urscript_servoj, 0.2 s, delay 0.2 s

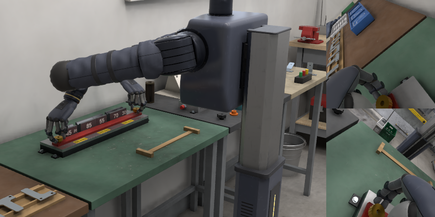R joints 79 23 -102 50 112 -103 -149, 540 -228 61, 0 0 -100, -100 9 0, 26, tips 15 25 124, 24 66 125, 6 65 125, -10 40 66, -21 39 60. L joints 75 24 -97 80 57 -105 144, 564 201 60, 0 0 -100, -7 -100 0, 26, tips 15 -25 125, 24 -66 125, 6 -66 126, -10 -40 66, -21 -39 59. Torso joints 772. Base. Camera -629 1330 689, 53 -79 -31, -83 -56 1
servoj([1.3711, 0.4075, -1.7741, 0.8657, 1.9467, -1.7892, -2.6065]) # right
rq_move(187) # right
set_thumb([0.015, 0.025, 0.124]) # right
set_index([0.024, 0.066, 0.125]) # right
set_middle([0.006, 0.065, 0.125]) # right
set_ring([-0.010, 0.040, 0.066]) # right
set_little([-0.021, 0.039, 0.060]) # right
servoj([1.3130, 0.4182, -1.7003, 1.3919, 1.0014, -1.8340, 2.5160]) # left
rq_move(186) # left
set_thumb([0.015, -0.025, 0.125]) # left
set_index([0.024, -0.066, 0.125]) # left
set_middle([0.006, -0.066, 0.126]) # left
set_ring([-0.010, -0.040, 0.066]) # left
set_little([-0.021, -0.039, 0.059]) # left
set_torso([0.772])
set_base([0.000, 0.000, 0.0000])

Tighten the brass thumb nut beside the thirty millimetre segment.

servoj([1.3754, 0.4521, -1.7825, 0.8814, 2.0471, -1.7180, -2.4474]) # right
rq_move(235) # right
set_thumb([0.017, 0.047, 0.118]) # right
set_index([0.023, 0.057, 0.122]) # right
set_middle([0.006, 0.057, 0.121]) # right
set_ring([-0.010, 0.040, 0.061]) # right
set_little([-0.020, 0.040, 0.055]) # right
servoj([1.3383, 0.4692, -1.7481, 1.4997, 0.9352, -1.7569, 2.3916]) # left
rq_move(233) # left
set_thumb([0.017, -0.046, 0.119]) # left
set_index([0.023, -0.057, 0.123]) # left
set_middle([0.006, -0.057, 0.122]) # left
set_ring([-0.010, -0.040, 0.061]) # left
set_little([-0.020, -0.039, 0.056]) # left
set_base([0.000, 0.000, 0.0001])
